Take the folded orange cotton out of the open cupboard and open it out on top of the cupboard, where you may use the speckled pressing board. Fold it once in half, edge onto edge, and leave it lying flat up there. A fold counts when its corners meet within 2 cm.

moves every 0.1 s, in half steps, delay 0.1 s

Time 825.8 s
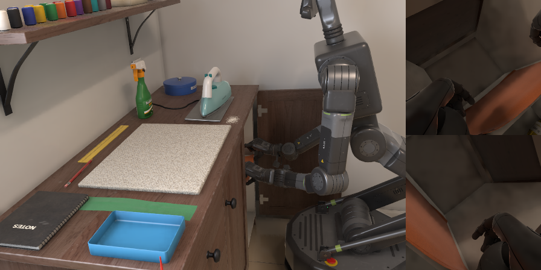C522 R539709691440561551435425514038t514510625i515582626m506544574r490540566l479539560e651658669 L525710632441568543555573460036t515488625i515418625m506456574r490460566l479461560e593664534

R505500498t500502500i500495500 L505502496t500496500i500505500
R505500498t500502500i500495500 Li500505500
R504502498t500503500i500495500 L504502498t500496500i500505500
R504502498t500503500i500495500 L504502498t500496500i500505500
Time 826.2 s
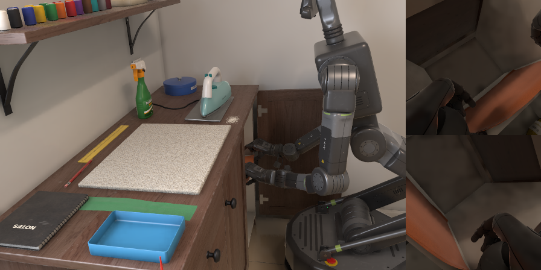C522 R540710690440561551435425514032t515512625i515575626m506544574r490540566l479539560e651657669 L526710632441568543555573460027t515483625i515425625m506456574r490460566l479461560e593663534

R504502498t500504500i500495500 L505502498t500495500i500505500
R504502498t500505500i500494500 L505502498t500495500i500505500
R505502498t500506500i500494500 L505502498t500495500i500505500
R505502498t500506500i500494500 L505502498t500495500i500505500
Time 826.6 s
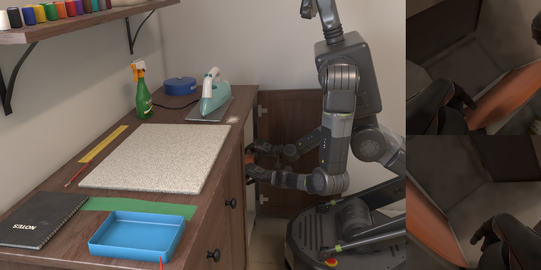C522 R540710690440561551435425514025t515516625i516569626m506544574r490540566l479539560e651657669 L527711631440568543555573460019t515478625i516431626m506457574r490460566l479461560e593663534

Rt500506500i500494500 L505502498t500495500i500505500
R504502500t500507500i500494500 Lt500495500i500506500
R504502500t500507500i500494500 L503502497t499494500i500506500
R505502498t500507500i501494500 L503502497t499495500i500506500
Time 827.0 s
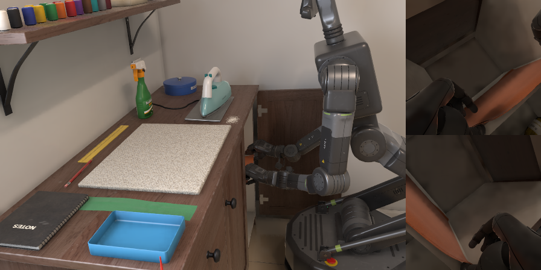C522 R541711690440561551435425514014t515524625i516562626m506544574r490540566l479539560e652657669 L528712631441568543555573460011t516472625i516437626m506457574r490460566l479461560e593663533

R504502498t500507500i501494500 L505502496t500494500i501506500
R504502498t500507500i501494500 L505502498t500494500i501506500
R504502498t500507499i501494499 Lt500494500i501506500
R505500496t500507499i501494498 L504502498t500494499i501506499
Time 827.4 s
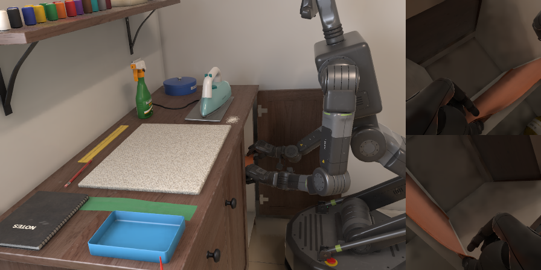C522 R542712690440561551435425514002t515532625i517555626m506544574r490540566l479539560e652657669 L529712631441568543555573460000t515466625i516444626m506457574r490460566l479461560e594663533

R505500498t500506499i501494498 Lt500494499i501506498
R504500498t500505500i500497500 Lt500494499i501506498
R502500499t500505500 Lt500494500i500505499
Rt500506499i500496499 Lt500496499i500503499
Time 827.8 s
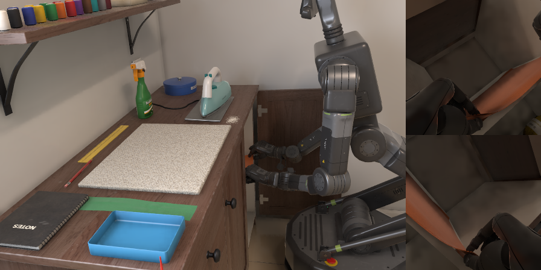C522 R543712689440561551435425514000t515537625i517552625m506544574r490540566l479539560e652657669 L529713630441568543555573460000t515462625i517448626m506457574r490460566l479461560e594663533

Rt500508499 Lt501489496i502511496m500500498r500500498l500500498
Rt500507499i500498499 Lt502482493i503518493m500500497r500500497l500500497
Rt501511496i501491497m500500499r500500499l500500499 Lt502477492i503520492m500500497
Rt502517494i503484494m500500497r500500497l500500497 Lm500500497r500500497l501500497
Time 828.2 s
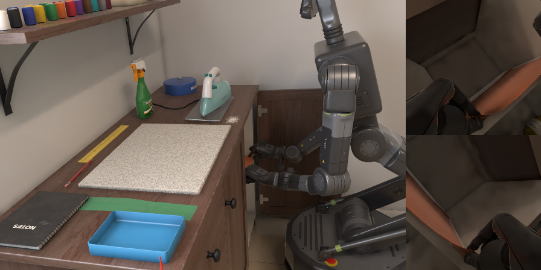C522 R543712689440561551435425514000t515539626i516553626m506544574r490540566l479539560e652657669 L529713630441568543555573460000t516463625i518450625m506456572r490460564l479461558e594663533

Rt502520492i504479492l501500497 Lm500500497r500500497
Rm500500497r500500497 Lt502476491i502519491m500500497l501499498
Rm500500497r500500497l501501497 Lm500500497r500500497l500500498
Rt502522492m500500497 Lm500500497l500500498
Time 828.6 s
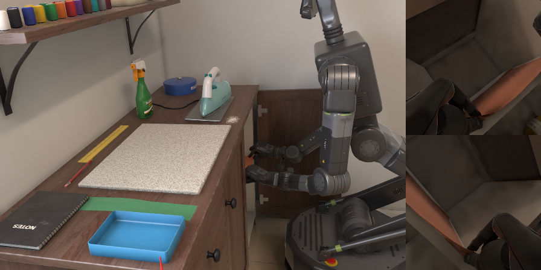C522 R543712689440561551435425514000t515538625i517551626m506544571r490540563l479539557e652657669 L529713630441568543555573460000t514462626i518450625m506456569r490460561l479461555e594663533

Rm500500497r500500497 Lm500500497r500499497l500500498
Rm500500497r500500497l500500498 Lm500500497l500499498
Rm500500497l500500498 Lt504477492
Rm500500497r500501497l500500498 Lm500499498r500499498l500499499
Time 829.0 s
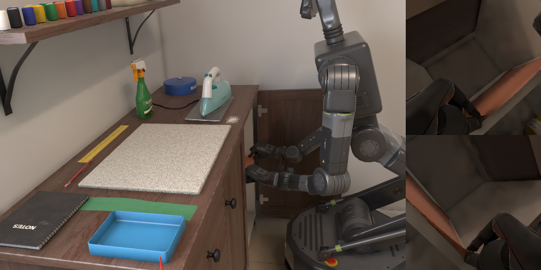C522 R543712689440561551435425514000t515538626i517551626m506544567r490540560l479540554e652657669 L529713630441568543555573460000t513462625i517449625m506456565r490460558l479460553e594663533

Rm500500497l500501498 Ll500499499
Rm500501498 Lr499499499
Rm500501498r499501499 Lr499498499l500499499
Rl500501499
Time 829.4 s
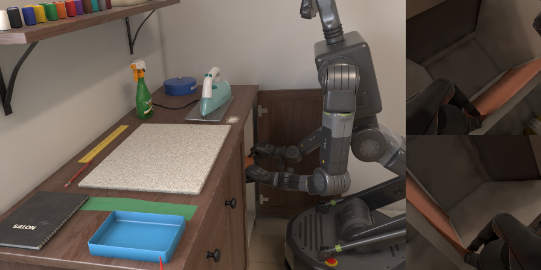C522 R543712689440561551435425514000t515538626i517551626m506545563r490541557l478541551e652657669 L529713630441568543555573460000t513461625i517449626m506455563r490458556l478458551e594663533

Rr499501499
Rr500502499
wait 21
Ri503481492
hold
hold
Ri502481492
hold
hold
hold
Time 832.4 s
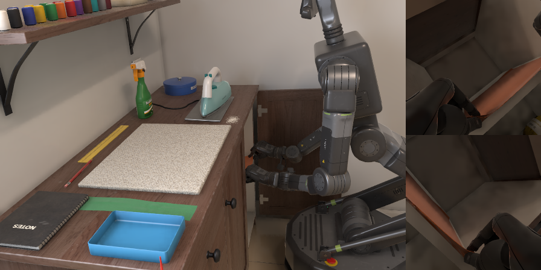C522 R543712689440561551435425514000t515538626i517551626m506545563r490543556l478542550e652657669 L529713630441568543555573460000t513461625i517449626m506455563r490457556l478458551e594663533

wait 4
R497488499501500502500e498492505 L497488499e498492501
R497472499e494476516 L497472499501500502500e491476500
R496456502501500502500e491458524 L496456500e485454500
R498448501e493448523 L497448499e485444500
R498438501e496444521 L497438499e493440499
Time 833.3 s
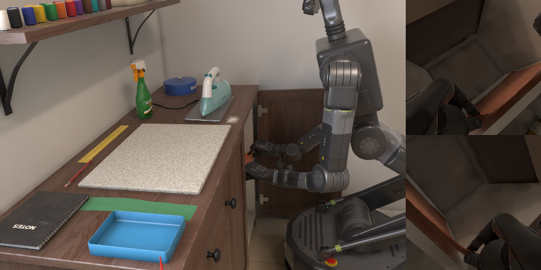C522 R542709689439561552436424514000t515538626i517551626m506545563r490543556l478542550e652653672 L529709631440568543555574461000t513461625i517449626m506455563r490457556l478458551e592659533

R499440498500500500500e498444516 L502440499e496442500
R500498500500500500500 L500498500
hold
L487482501
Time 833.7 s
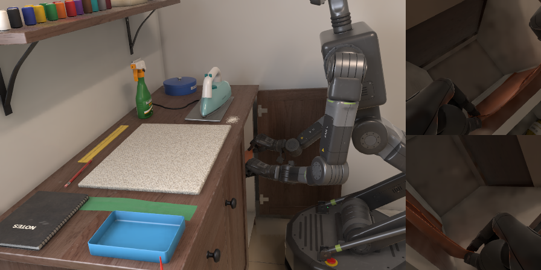C522 R542703689439561551436424514000t515538626i517551626m506545563r490543556l478542550e651648673 L530704630441569543556573460000t513461625i517449626m506455563r490457556l478458551e591654532

R500498500
hold
hold
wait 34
Re506504473
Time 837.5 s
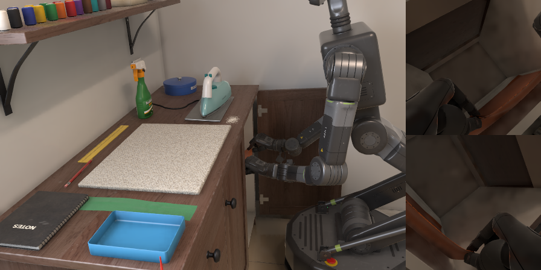C522 R542702689439560551436424514000t515538626i517551626m506545563r490543556l478542550e651648673 L528702630440568543555574461000t513461625i517449626m506455563r490457556l478458551e591654532

Re509508452
Re511510440 L500498500
Re508510444
Re504506459
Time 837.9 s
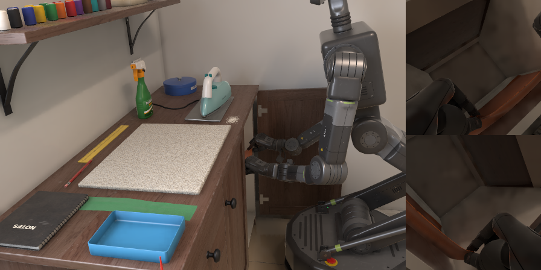C522 R542702689439560551436424514000t515538626i517551626m506545563r490543556l478542550e653649666 L528702631440568543555574460000t513461625i517449626m506455563r490457556l478458551e591653532

Le508502503
hold
hold
hold
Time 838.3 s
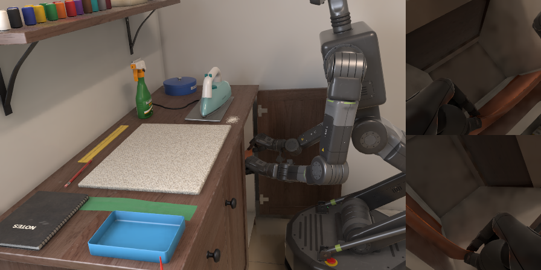C522 R542702689439561551436424514000t515538626i517551626m506545563r490543556l478542550e653650661 L529702631440568543555574460000t513461625i517449626m506455563r490457556l478458551e592653533

hold
hold
hold
hold
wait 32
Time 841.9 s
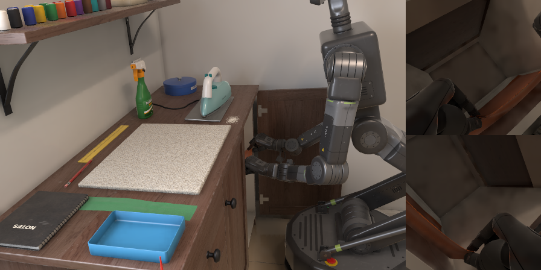C522 R542702689439560551437424514000t515538626i517551626m506545563r490543556l478542550e653650661 L528702631440568543555574460000t513461625i517449626m506455563r490457556l478458551e592653533

hold
hold
hold
hold
hold
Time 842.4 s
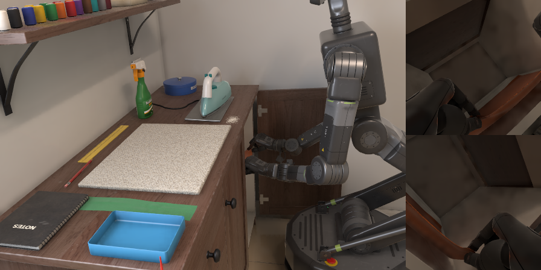C522 R542702689439560551437424514000t514538626i517551626m506545563r490543556l478542550e653650661 L528702631440568543555574460000t513461625i517449626m506455563r490457556l478458551e592653533

hold
hold
hold
hold
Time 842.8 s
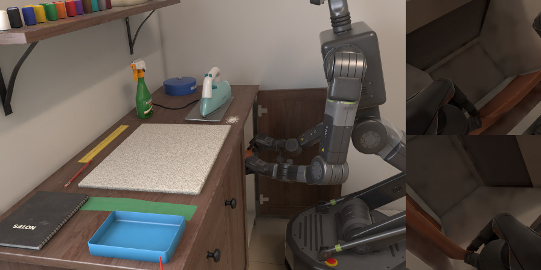C522 R542702689439560551437424514000t514538626i517551626m506545563r490543556l478542550e653650661 L528702631440568543555574460000t513461625i517449626m506455563r490457556l478458551e592653533

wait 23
R502482490488508497500e513498481 L501482493495500494500
R503464483473514493500e526496460 L504464485492500486500
R506450475465518490500e530494436 L507450477488500483500
R509446476465516490500e525494429 L506448475488498483500
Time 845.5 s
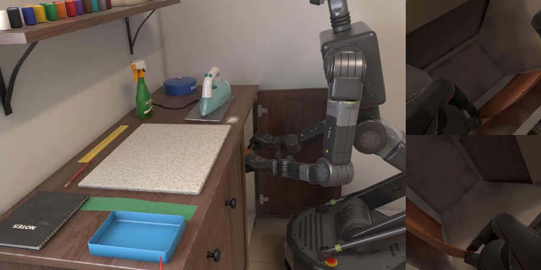C522 R543698687444568547435428526000t514538626i517551626m506545563r490543556l478542550e656650658 L529698629444573540559569458000t513461625i517449626m506455563r490457556l478458551e595654530

R511442475468512488500e524492450 L509444476488498483500
R512440477472508486500e525490502 L511442475487498482500
R516434473474504481500e526488552 L518436472484498479500
R523434468474498477500e524486573 L524432470482498475500
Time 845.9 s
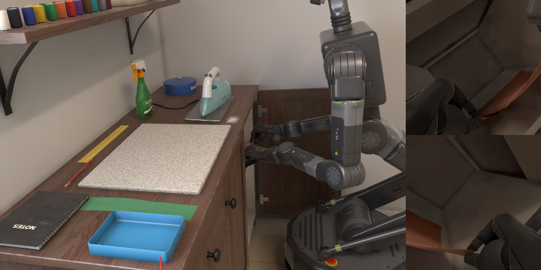C522 R545689682452580537434440544000t514538626i517551626m506545563r490543556l478542550e661648649 L531689624451580534566559454000t513461625i517449626m506455563r490457556l478458551e601653525

R529432463476490471500e518482575 L531430466481498471500
R534432458480484470500e512482571 L535430460481496471500
R539434454482480471500e507482569 L539434456481496471500
R541438451485476472500 L540440452481496473500
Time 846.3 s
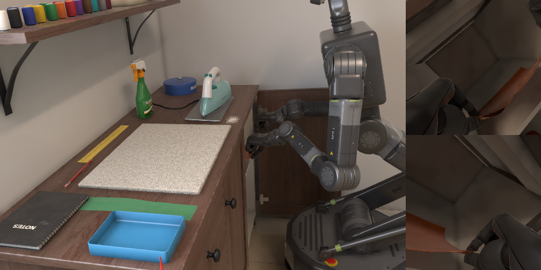C522 R552674674468593520421462548000t514538626i517552626m506545563r490543556l478542550e665645663 L538674616468592521577539449000t513461625i517449626m506455563r490457556l478458551e595651518

R543442448486472473500 L543442448482496475500
R540452447487472475500 L542450446485494476500
R528472464492480482500 L529468463491496484500e497498497
R511488484 L512488482495498494500
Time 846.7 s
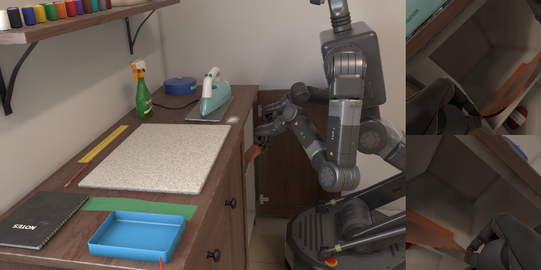C522 R560665664480598508409478536000t514538625i517552626m506545563r490543556l478542550e665642674 L546665607482598512583522448000t513461625i517449626m506455563r490457556l478458551e594651517

hold
R494498505500500500500 L496502502
R492500506 L495500502499498498500
hold
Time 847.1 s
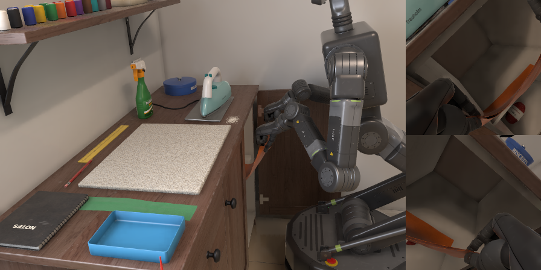C522 R562663661484599506407483533000t514538625i517552626m506545563r490543556l478542550e664642676 L548663604484598510584519448000t513461625i517449626m506455563r490457556l478458551e594650516

hold
hold
hold
hold
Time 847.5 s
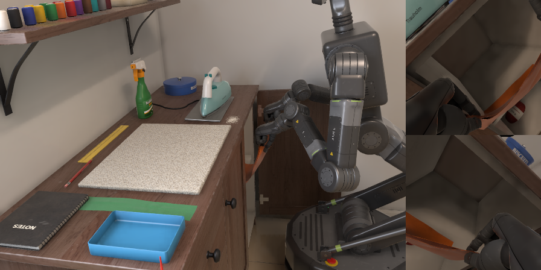C522 R562664661484599506407483533000t514538625i517552626m506545563r490543556l478542550e664642676 L548663604485598510584518449000t512461625i517449625m506455563r490457556l478458551e593651517

hold
hold
hold
hold
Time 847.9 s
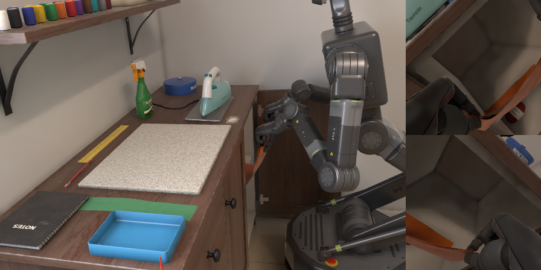C522 R562664661484599506407483533000t514538625i517552626m506545563r490543556l478542550e664642676 L548663604485598510584518449000t512461625i517449625m506455563r490457556l478458551e593651517

hold
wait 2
R494498505
R495502502e509502481
R495510498499498503500e517508451
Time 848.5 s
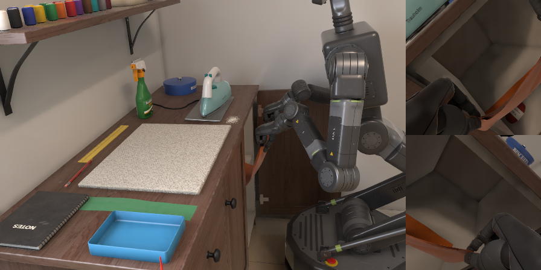C522 R562664661484598506407483533000t514538625i517552626m506545563r490543556l478542550e664642676 L548663604485598510584518449000t512461625i517449625m506455563r490457556l478458551e593651517

R503518492e528510420 L501500502
R510518489500500500500e529508408
R512514492e523502415
R509512496e515500441
